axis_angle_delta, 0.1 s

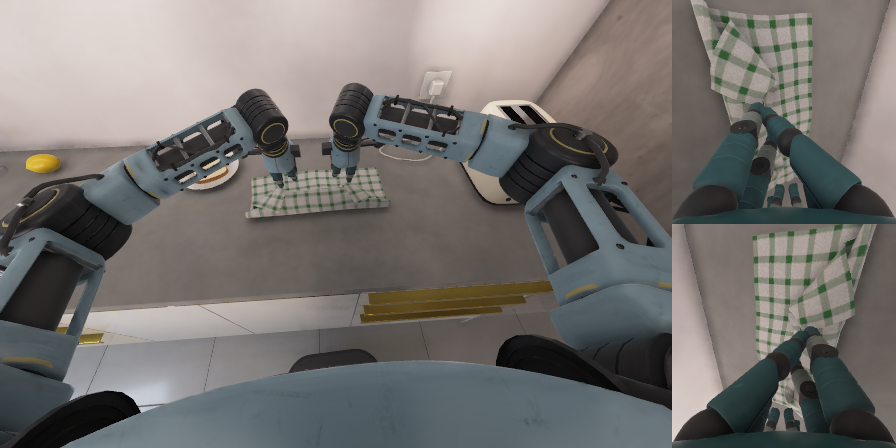R 587 -76 118, 40 2 -92, -92 -5 -40, 0, tips 18 20 129, 19 30 141, -19 11 140, -19 -11 140. L 587 71 118, 40 -2 -92, 91 -5 40, 0, tips 18 -19 129, 19 -30 141, -19 -12 140, -19 10 139. Base. Camera 126 -8 536, 56 -6 -83, -11 -99 0

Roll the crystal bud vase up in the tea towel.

right position: -0.6 0.4 0.2; rotation: 0.07 -0.99 0.09 10.4; thumb: 0.0 1.6 -1.2; index: 0.0 -1.8 -0.1; middle: 0.0 0.0 0.0; ring: 0.0 0.0 0.0
left position: -0.7 -0.5 0.1; rotation: -0.07 -0.99 -0.09 10.2; thumb: 0.0 -1.4 -1.0; index: 0.0 1.8 -0.1; middle: 0.0 0.0 0.0; ring: 0.0 0.0 0.0
base: 0.0 0.0 0.0
